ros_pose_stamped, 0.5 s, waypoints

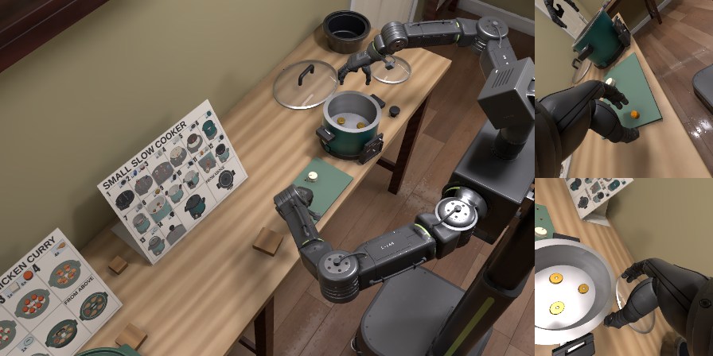R 562 -199 201, 0 0 -100, 87 50 0, 70, tips 13 -2 104, 20 81 105, 6 81 106, -9 34 55, -19 34 49. L 469 227 50, 0 0 -100, -24 97 0, 45, tips 12 -11 105, 20 -69 106, 5 -69 105, -8 -34 55, -18 -33 50. Base. Camera 29 1014 1399, 36 -49 -80, -81 -59 0
right_pose: {position: {x: 0.5622, y: -0.1990, z: 0.2005}, orientation: {x: -0.500, y: -0.866, z: 0.002, w: 0.001}}
right_gripper: {position: 0.0704}
right_thumb: {thumb_x: 0.0127, thumb_y: -0.0023, thumb_z: 0.1042}
right_index: {index_x: 0.0198, index_y: 0.0807, index_z: 0.1051}
right_middle: {middle_x: 0.0055, middle_y: 0.0807, middle_z: 0.1055}
right_ring: {ring_x: -0.0086, ring_y: 0.0342, ring_z: 0.0555}
right_little: {little_x: -0.0185, little_y: 0.0336, little_z: 0.0492}
left_pose: {position: {x: 0.4693, y: 0.2274, z: 0.0496}, orientation: {x: -0.119, y: 0.993, z: -0.001, w: 0.000}}
left_gripper: {position: 0.0452}
left_thumb: {thumb_x: 0.0123, thumb_y: -0.0111, thumb_z: 0.1046}
left_index: {index_x: 0.0198, index_y: -0.0687, index_z: 0.1057}
left_middle: {middle_x: 0.0049, middle_y: -0.0691, middle_z: 0.1051}
left_ring: {ring_x: -0.0085, ring_y: -0.0336, ring_z: 0.0555}
left_little: {little_x: -0.0180, little_y: -0.0328, little_z: 0.0499}
base: {forward: 0.0000, left: 0.0000, turn_left: 0.000}

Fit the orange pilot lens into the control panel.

right_pose: {position: {x: 0.5621, y: -0.1988, z: 0.2005}, orientation: {x: -0.499, y: -0.867, z: 0.001, w: 0.001}}
right_gripper: {position: 0.0706}
right_thumb: {thumb_x: 0.0124, thumb_y: -0.0028, thumb_z: 0.1042}
right_index: {index_x: 0.0198, index_y: 0.0809, index_z: 0.1050}
right_middle: {middle_x: 0.0055, middle_y: 0.0811, middle_z: 0.1055}
right_ring: {ring_x: -0.0086, ring_y: 0.0343, ring_z: 0.0556}
right_little: {little_x: -0.0184, little_y: 0.0336, little_z: 0.0492}
left_pose: {position: {x: 0.4693, y: 0.2169, z: 0.0368}, orientation: {x: -0.121, y: 0.993, z: -0.001, w: 0.000}}
left_gripper: {position: 0.0238}
left_thumb: {thumb_x: 0.0128, thumb_y: -0.0237, thumb_z: 0.1036}
left_index: {index_x: 0.0198, index_y: -0.0563, index_z: 0.1051}
left_middle: {middle_x: 0.0048, middle_y: -0.0583, middle_z: 0.1046}
left_ring: {ring_x: -0.0085, ring_y: -0.0336, ring_z: 0.0556}
left_little: {little_x: -0.0178, little_y: -0.0329, little_z: 0.0498}
